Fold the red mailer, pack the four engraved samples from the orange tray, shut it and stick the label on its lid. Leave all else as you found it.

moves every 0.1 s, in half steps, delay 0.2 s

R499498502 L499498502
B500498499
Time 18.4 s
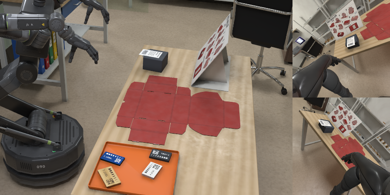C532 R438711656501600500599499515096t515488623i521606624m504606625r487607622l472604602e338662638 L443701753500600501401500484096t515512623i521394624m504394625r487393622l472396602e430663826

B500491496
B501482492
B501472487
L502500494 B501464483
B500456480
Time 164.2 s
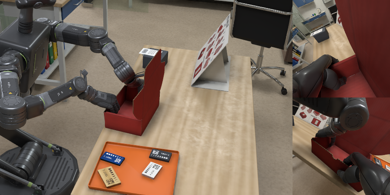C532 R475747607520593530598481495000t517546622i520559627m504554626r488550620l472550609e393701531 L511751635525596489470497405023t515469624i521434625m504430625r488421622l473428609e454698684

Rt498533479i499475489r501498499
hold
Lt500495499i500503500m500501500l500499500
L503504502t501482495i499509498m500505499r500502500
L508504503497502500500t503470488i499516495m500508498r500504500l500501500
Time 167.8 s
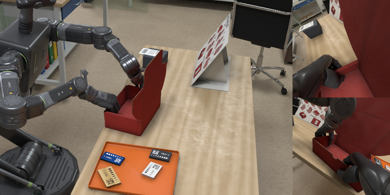C532 R475747607520593530598481495000t518547622i522560627m504555626r488550620l472550609e393701531 L514751635517594470467477408005t513460622i519442624m504439623r488439621l473437609e458699694

hold
hold
L505498506496500502500
L505498506492500504500
L504498508489498504500
L504498508489498502500
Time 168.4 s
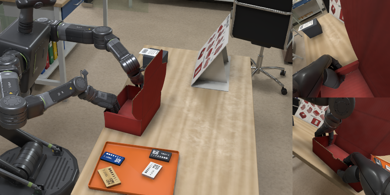C532 R475747607520593530598481495000t518547622i522560627m504555626r488550620l472550609e393701531 L514751635517593468468474409005t514460622i519442624m504439623r488439621l473438609e458699696

L504498508489498502500
L504498508489500502500
hold
L504498505494498501500
Rt497532480i497473488r500498499
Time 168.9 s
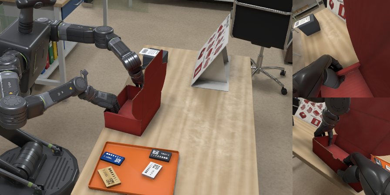C532 R475747607520593530598481495000t518547622i522560627m504555626r488550620l472550609e393701531 L514751635515591462468468411005t514461623i519442624m504439623r488439621l473438609e459700699

hold
hold
L504500505505498494500t507476489i501514495m500502500r500502499
L502502504511498486500t507482493i501510496m500500501e497492488
L502504504514498481500t506486495i501508497m500498501r500501500
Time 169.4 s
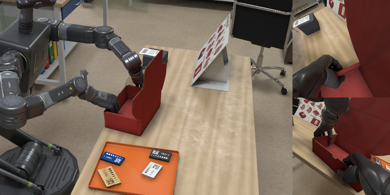C532 R475747607520593529598481494000t518546622i523560627m504555626r488550620l472550609e393701531 L514751635516592463468469410005t514461623i520442624m504439623r488438621l473438609e459700699

L500506503517498480500t505489496i500506498r500499500
L500506503518496479500t505491497i500504499m500499500r500499501e494512475
L500508503518496479500t504492497i500503499
L502510504518496479500t502493498r500499501e492522474
L502512504520496480500t502493498m500499500r500500501e490524473
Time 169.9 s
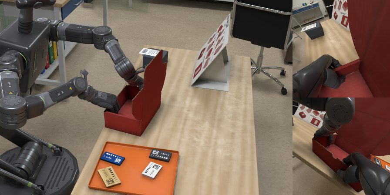C532 R475747607520593529598481494000t518547622i523560627m504555626r488550620l472550609e393701531 L514751635532592477466488407008t515463623i521442624m504437624r488438621l473438609e458699694

L499514502514496485500e493524480
L500514500506496489500t503489496i500499500r500501500
Lr500502499l500499500
Lt503489497
Lt503489497r500501500
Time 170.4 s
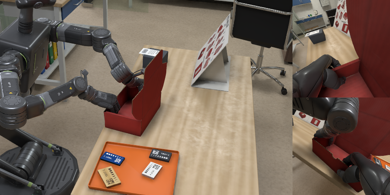C532 R475747607520593529598481494000t518547622i523560627m504555626r488550620l472550609e393701531 L515751636537592484464498407011t513466624i521444623m504437624r488439621l473438609e457701692

hold
hold
Lr500501500
hold
hold
hold
hold
hold
hold
Rt496531480i496472487r500499500
hold
hold
hold
hold
hold
hold
hold
hold
hold
hold
hold
hold
hold
hold
hold
hold
hold
hold
hold
hold
Rt496530481i499471487m501491496r500498499
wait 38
Rt495530481r500499500
hold
hold
hold
hold
hold
hold
hold
hold
L497512500
L497508500t503493498i500497501m500498501r500499500l500498500
L499504502t502502500i500491502m500495501r500493500l500493501
L499502502t502510500i500486502m500492501r500489500l500489500
L499500502t502512501i500487501m500493501r500489500l500490500
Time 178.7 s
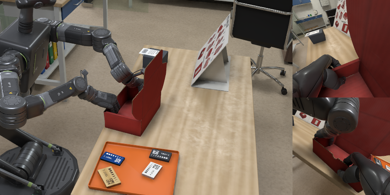C532 R475747607520593530598481495000t517547622i520560627m505555626r487550621l472550609e393701531 L514751636537592484464498407013t513467624i521442624m504436624r488440621l473436609e457701692

L496494499502496494500t501511500r500492500
L490468497504500501500t500505500
L483438500506504509500
L481410506504504508500
L481398516502506504500e501440518
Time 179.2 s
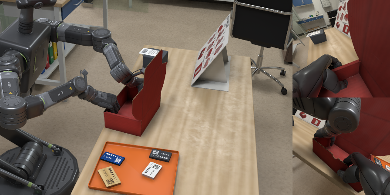C532 R475747607520593530598481495000t517547622i520560627m505555626r487550621l472550609e393701531 L514747636537592486465500406036t515479624i521428625m504428625r487427621l472425609e457698691

L480400540503518500500e511436558
R496504502500500503500t495529482r501498499 L477406568504530498500e512418604
R499502502503506512500 L474418595506542499500e505406638
R499498502509514522500 L471424606507548500500e491416653
R499496502511518528500 L470426615507552500500e481442663
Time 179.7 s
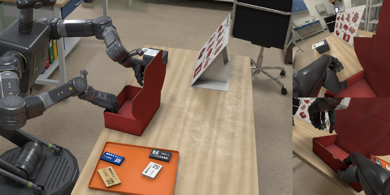C532 R475747607519594530598482494000t517547622i520560627m505555626r487550621l472550609e393701531 L509724645533593484451502413036t515479624i521428625m504428625r487427621l472425609e458680710

R502494501511518528500i499474488m500492497 L470428615508552499500e472468661
R502492501511518528500t496532481 L468424613508550499500e457478655
R500490503511518526500 L467422608508550499500e445484648
R500494517509512522500t497533480i498478490 L469424609507552500500e436498639
R502494534505504516500t498534479i498479490l501498499 L474424603506548499500e434506623
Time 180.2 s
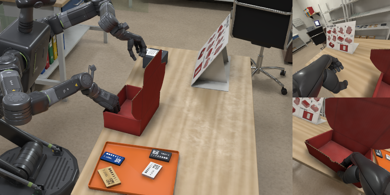C532 R475746607503593537598505479000t515544623i521556626m505556627r487553622l472550609e398698533 L501705672526594477419508442036t515479624i521428625m504428625r487427621l472425609e450670749

R501496556503494510500i498480491 L482450571506532499500
R500498567502488504500t498534480i496481492 L493480530503514500500
R500502570502486501500t499535479i498479490e552494531
R501502568502486501500i502474487m500491496e551492533
R497500570502486501500t501534480
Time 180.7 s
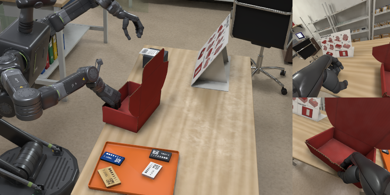C532 R475745619494592539597515481000t513543623i516557626m504556627r487552621l473549608e409696539 L496694689520595474406511467036t515479624i521428625m504428625r487427621l472425609e441671766

R495498571502486501500t501534480i500476489
R499498569500486500500i498480491
R502498564500488500500 L497498500
R502498541502492501500
R500498517502496501500t501535479i500477489
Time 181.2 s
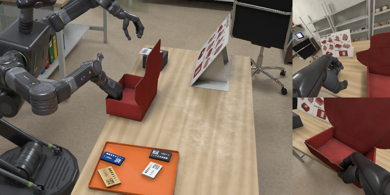C532 R475745635490592538599514492000t514543623i520557626m504555627r487552621l473549608e421696548 L497694689520595475406511467036t515479624i521428625m504428625r487427621l472425609e441671766

hold
hold
hold
hold
R497500500t502535479i500477490
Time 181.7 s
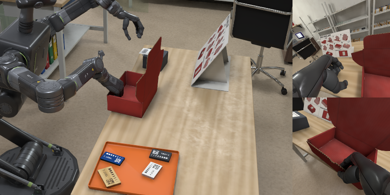C532 R475745639489592538599514494000t514543623i520557626m504555627r487552621l473549608e423696549 L497694689520595475406511467036t515479624i521428625m504428625r487427621l472425609e441671766

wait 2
B502496500
B508486498
Rt503535479i499478490 B515473497
B522461495
Ri499480491 B526454495
Rt503535479i497484494r500495498 L499498494 B527452494
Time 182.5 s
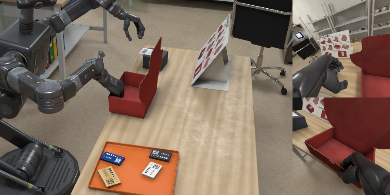C532 R478745632489592538599514494000t515543623i522556626m504555627r487553622l473549608e426696538 L500694681520595474406511467036t515479624i521428625m504428625r487427621l472425609e446671754

Rt504536478i498482492l499500500 B523458495
Ri502477489 B517468496
Ri498481491 B510482498
hold
Rt505536478i500480491m501492496l499500500
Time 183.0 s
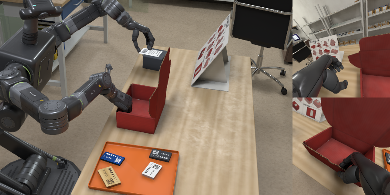C532 R487746605490591539599514493000t514543623i521556626m504556627r486553622l472549609e432696517 L509694654519595475406511469036t515479624i521428625m504428625r487427621l472425609e455671733

Rt506536478i503476489m501491496l501500500
hold
Rt505536478i500479491
Ri498481492
hold
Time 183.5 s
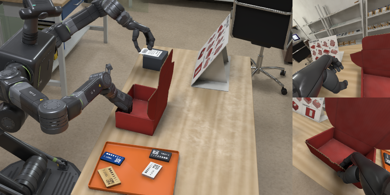C532 R487745606490592539599514492000t516543623i521556626m504555626r486552621l473549609e432696517 L509694655519595474406511469036t515479624i521428625m504428625r487427621l472425609e455671733

Ri501478490
Ri503476489
hold
Ri499480492
R499500502500500500500i498482492m500492496 L513484480502510497500
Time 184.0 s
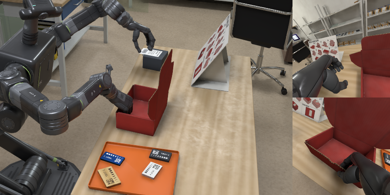C532 R487745606490592539599514492000t516543623i521556626m504555627r486552621l473549609e432696517 L509694654519595474406511469036t515479624i521428625m504428625r487427621l472425609e455671733

R499506502 L537458443503528492500
R498512499i500480491 L561438411505544486500
R500514497i501478490 L570430400506548485500
R498510499 L572424399506550485500
Rt505536478i500479491m501492497 L568420401506550485500e527480410
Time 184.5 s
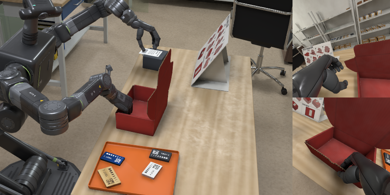C532 R487747606490592539599513492000t515543623i518556626m504556626r486552621l473549609e432697517 L518686643519594473402516489036t515479624i521428625m504428625r487427621l472425609e461669722

Ri497485494 L559440414505544486500e522486417
Ri496487495m500494498 L543474435503532490500
L526516462501520496500
Rt502537477i497484494m500493497 L512542484
L502556497499502502500
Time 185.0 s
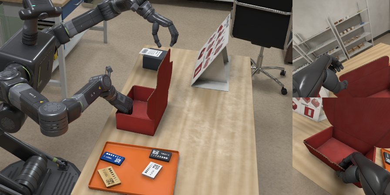C532 R487747605491592539599513492000t518543623i523557626m503555626r486552621l473549609e432697517 L533675621517594471407525526036t515479624i521428625m504428625r487427621l472425609e466667705

L500560500
Ri497483493r501495498 L500548500500500503500
L499524502
hold
Ri499481492
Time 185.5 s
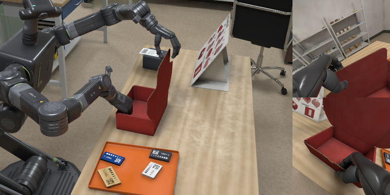C532 R487747605491592539599513492000t517543623i521557626m503555626r486552621l473549609e432697517 L533687620515595471407523527036t515479624i521428625m504428625r487427621l472425609e468674707

hold
hold
Rt502536478i497484493 L499498502
Lt500496500i500504500m500505500r500504500l500505500
L496498502500500497500
Rt503537477i498482493 L494496501498500493500t500496500i500504500m500505500r500504500l500505500
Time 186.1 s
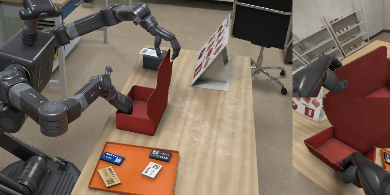C532 R487747605491592539599513492000t517543623i522557626m503555626r486552621l473549609e432697517 L533687621515595471406523527035t515479624i521428625m504429625r487427621l472426609e468674707

L492496504495500486500t500497500i500504500m500505500r500504500l500505500e496500519
L491500506492500477500t500497500i500504500m500505500r500504500l500505500e492508534
L487504508491500466500t500497500i500504500m500505500r500504500l500505500e491512543
L484508508488500459500t500497500i500504500m500506500r500504500l500505500e491526548
L481510508485500449500t500497500i500504500m500505500r500504500l500505500
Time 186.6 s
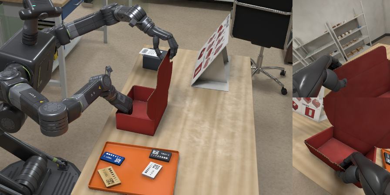C532 R487747605491592539599513493000t517543623i520557626m503555626r486552621l473549609e432697517 L532687621530590467411538525022t515473624i521435625m504437625r488434621l472435609e467675713

L481516506483500445500t500496500i500504500m500506500r500504500l500505500
L482520504483500442500t500496500i500505500m500506500r500504500l500505500
L485522504483500442500t500496500i500499500m500506500r500504500l500505500
L489524504483500442500t500501500m500506499r500504500l500505500e504594518
L495532504483500442500t501487496i500509497m500503498r500507500e503600510
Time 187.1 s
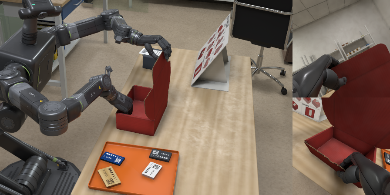C532 R487747605491592539599513493000t517543623i520557626m503555626r486552621l473549609e432697517 L530689622565562457438577517012t515469624i521438626m504446626r488440621l472442609e466690724

Rt502537477r502494497 L502538501484500441500t502475490i499521493m501505496
L504544501484500441500t504464482i499528489m501508494
L504546501483498442500t503470485i499523491m501508495r500502500l501501500e496606482
L504544501483498442500i500516493m501513493r501505498l502504499e494592475
L504544501483498442500t503476488e495576466
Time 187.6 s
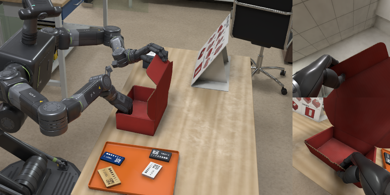C532 R487747605491592539599513493000t517543623i520557626m503555626r487552621l473549609e432697517 L529694622586517451483598505000t516457621i519445623m504446625r487446622l471445609e466714724

L504540498487500453500r501507497e498556466
Lt501477488m496515492e500530480
L505518496499500494500
hold
hold
